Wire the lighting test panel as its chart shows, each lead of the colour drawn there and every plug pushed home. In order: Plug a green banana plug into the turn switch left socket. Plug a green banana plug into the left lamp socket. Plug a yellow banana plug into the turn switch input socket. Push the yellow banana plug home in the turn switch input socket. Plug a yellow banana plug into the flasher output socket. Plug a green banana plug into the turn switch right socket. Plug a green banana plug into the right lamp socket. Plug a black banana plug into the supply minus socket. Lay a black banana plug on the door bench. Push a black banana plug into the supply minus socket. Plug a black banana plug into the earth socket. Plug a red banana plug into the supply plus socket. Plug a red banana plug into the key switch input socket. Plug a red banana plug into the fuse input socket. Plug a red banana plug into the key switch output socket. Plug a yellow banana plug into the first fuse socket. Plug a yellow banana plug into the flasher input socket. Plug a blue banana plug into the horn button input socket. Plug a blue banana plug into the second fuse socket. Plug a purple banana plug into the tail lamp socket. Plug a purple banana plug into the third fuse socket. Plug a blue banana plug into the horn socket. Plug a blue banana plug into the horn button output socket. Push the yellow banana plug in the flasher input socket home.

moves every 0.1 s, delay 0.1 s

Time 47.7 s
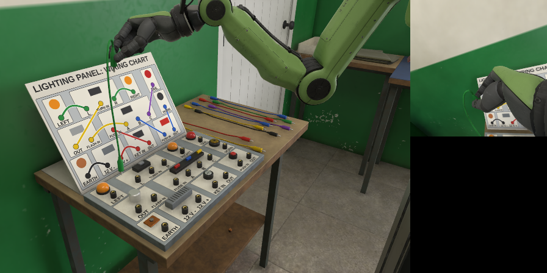C528 R453540412439559447430491571000t516536625i516558627m507545563r490543556e563559428

hold
hold
hold
hold
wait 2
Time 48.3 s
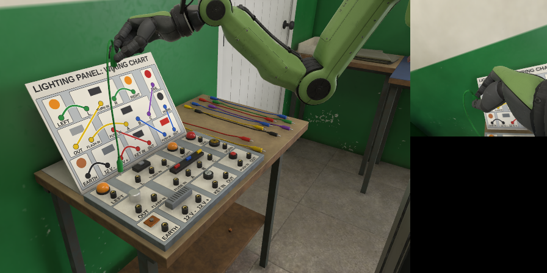C528 R453540412439559447430491571000t516536625i516558627m507545563r490543556e563559428

R497504500
R495508500
R495509500
R495510501
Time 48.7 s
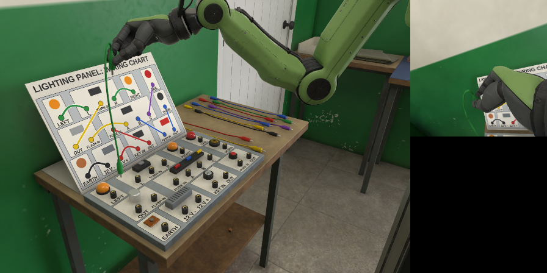C528 R452542412439559447430491571000t516536625i516558627m507545563r490543556e563559428

R494510501
R494509501
R495509500
R495509500
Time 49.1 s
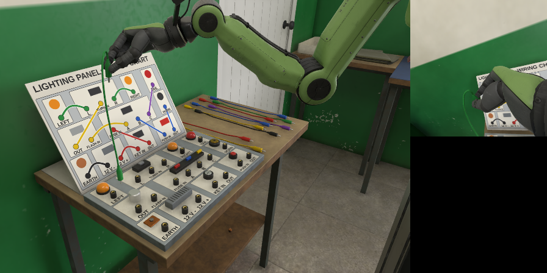C528 R449546413439559447430491571000t516536625i516558627m507545563r490543556e563559428

R494509500
R494508501
R497505501
R499502500
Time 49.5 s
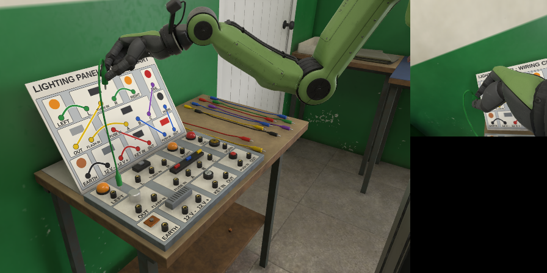C528 R447550413439559447430491571000t516536625i516558627m507545563r490543556e563559428

R500500500
hold
hold
hold
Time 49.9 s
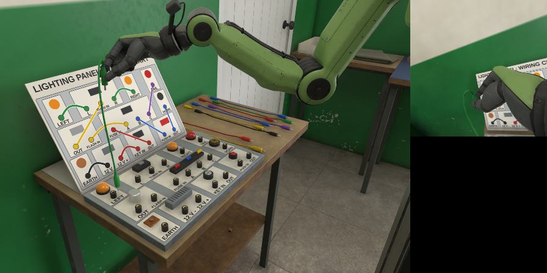C528 R447550413439559447430491571000t516536625i516558627m507545563r490543556e563559428

hold
R499500500t501516494i502485495
hold
hold
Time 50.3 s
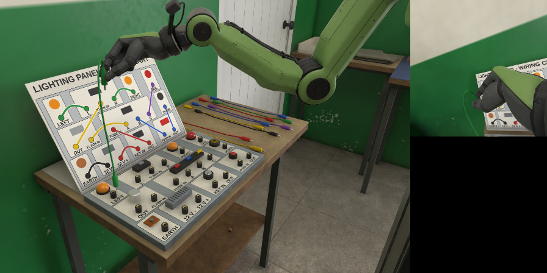C528 R447550413439559447430491571000t515536625i516558627m507545563r490543556e563559428

hold
hold
hold
hold
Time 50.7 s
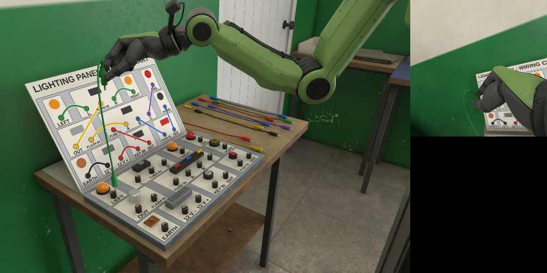C528 R447550413439559447430491571000t515537624i516558627m507545563r490543556e563559428

hold
hold
hold
hold
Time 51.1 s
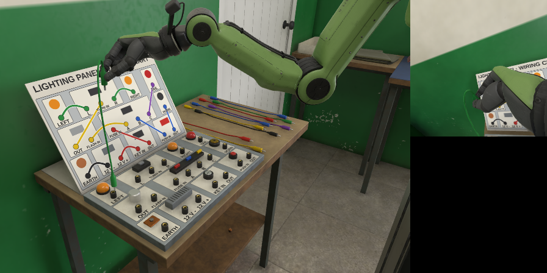C528 R447550413439559447430491571000t515537624i516558627m507545563r490543556e563559428

hold
hold
hold
hold
